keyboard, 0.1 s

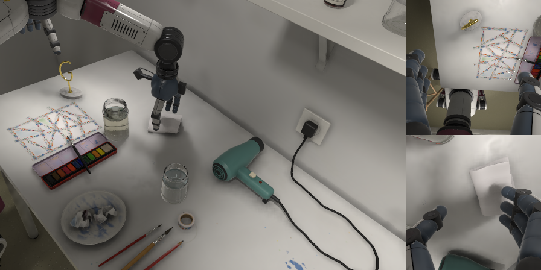R -38 661 771, -3 100 -2, 28 2 96, 77, tips 0 -48 145, 23 46 146, 0 46 147, -23 47 147. L -389 505 875, 0 100 0, 72 0 -70, 126, tips 0 76 145, 23 -74 147, 0 -74 147, -23 -74 147. Camera 1481, 9 68 73, 99 -13 0

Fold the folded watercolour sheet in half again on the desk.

R> d2 f1 s2 k1 q1
